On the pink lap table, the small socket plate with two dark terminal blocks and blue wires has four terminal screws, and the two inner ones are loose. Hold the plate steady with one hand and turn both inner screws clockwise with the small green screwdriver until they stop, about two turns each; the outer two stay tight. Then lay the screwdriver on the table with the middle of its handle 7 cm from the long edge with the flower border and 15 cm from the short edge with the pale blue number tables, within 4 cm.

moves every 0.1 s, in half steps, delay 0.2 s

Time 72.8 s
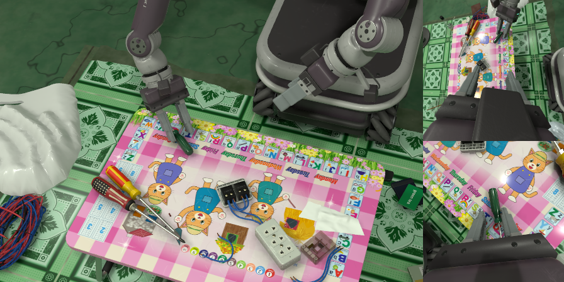C551 R461790485528583451413499450039e473686543 L517735464435576509548531582060e578643501

R502434518
R509422528500500500509
R515420536
R517426537502500499504
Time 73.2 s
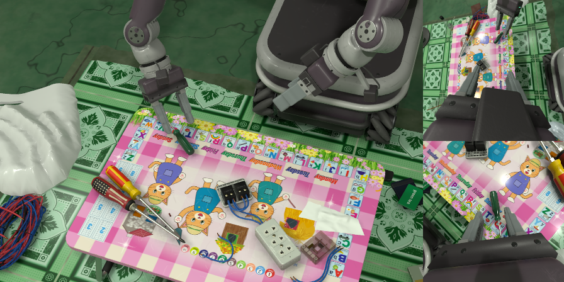C551 R461779488527583451413499451056e475674546 L517735464435576510548531582060e578643501

R517440532
R511454524502498499500
R506474513
hold
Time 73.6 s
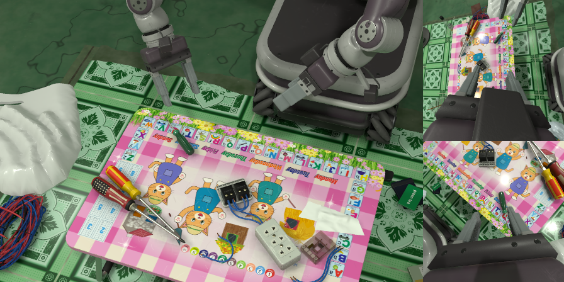C551 R464764495527583451413499451060e479661552 L517735464435576510548531582060e578643501

hold
R501498502
hold
hold
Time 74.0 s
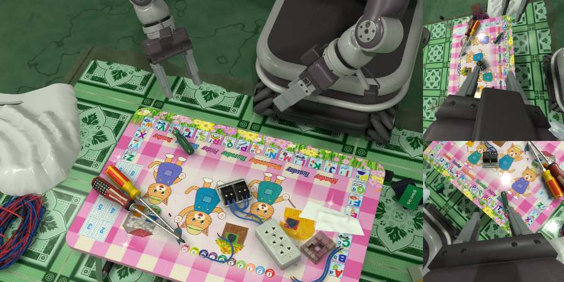C551 R464763496528583451413500450060e479660552 L517735464435576510548531582060e578643501

hold
hold
hold
hold
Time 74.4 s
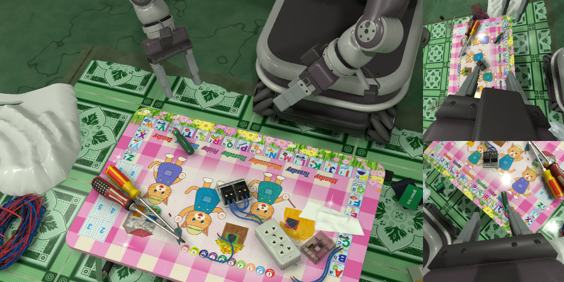C551 R464763496528583451413500450060e479660552 L517735464435576509548531582060e578643501

hold
hold
hold
hold
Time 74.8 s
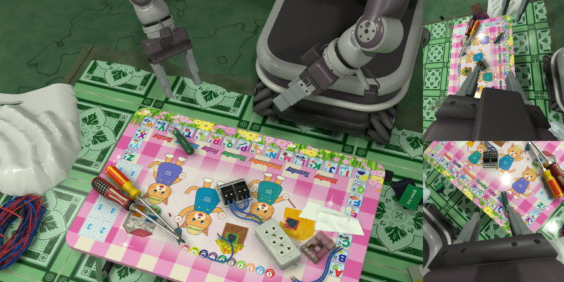C551 R464763496528583451413500450060e479660552 L517735464435576509548531582060e578643501

done
